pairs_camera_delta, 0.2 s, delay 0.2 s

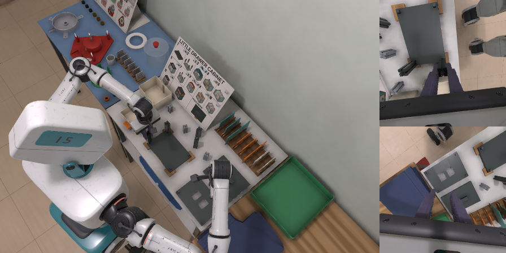R 90 257 1176, -5 45 89, 1 -89 45, 40. L -202 40 1403, -5 45 89, -77 55 -32, 21. Base. Camera 1402, 5 -45 -89

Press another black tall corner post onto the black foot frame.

R: position x=+0 y=+0 z=+0 rotation rx=-0.1 ry=+0.1 rz=+0.0 | L: position x=+0 y=+1 z=+5 rotation rx=-0.1 ry=+0.7 rz=+0.2 grip=-21 | base forward=+0 left=+0 turn_left=+0.0
